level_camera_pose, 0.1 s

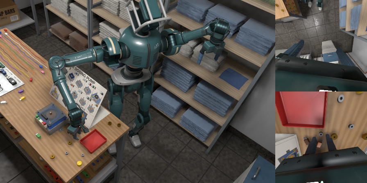R -208 1297 824, -1 100 0, -43 0 -90, 32. L 497 816 1064, 0 100 0, 91 0 41, 110. Base. Camera 2206, 9 72 69, 99 -12 0
R448824456499600500457500410032 L624704516500600500591500541110 B500500500

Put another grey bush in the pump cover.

R448827456
